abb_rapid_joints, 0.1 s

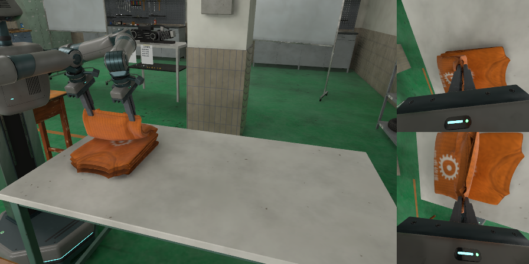R joints 100 19 -89 111 -76 73 -101, 482 67 206, -8 30 -95, 22 -93 -31, 8. L joints 107 12 -107 73 104 -100 70, 676 114 205, -8 30 -95, 22 -92 -31, 6. Torso joints 655. Base. Camera 1438 -698 627, -44 80 -41, 87 49 1
T_ROB_R: MoveAbsJ [100.1,18.8,-88.6,111.2,-75.6,73.5,-101.3], vmax, fine, tool0;
T_ROB_R: g_MoveTo 8.0;
T_ROB_L: MoveAbsJ [107.2,12.1,-107.4,72.6,104.1,-99.6,69.9], vmax, fine, tool0;
T_ROB_L: g_MoveTo 6.4;
Set_torso [654.7];
Set_base [0.0,0.0,0.0];

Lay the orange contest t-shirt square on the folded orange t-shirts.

T_ROB_R: MoveAbsJ [98.9,20.6,-88.7,112.2,-76.3,72.7,-102.6], vmax, fine, tool0;
T_ROB_R: g_MoveTo 4.6;
T_ROB_L: MoveAbsJ [106.3,10.0,-107.8,70.4,103.8,-100.0,70.3], vmax, fine, tool0;
T_ROB_L: g_MoveTo 4.4;
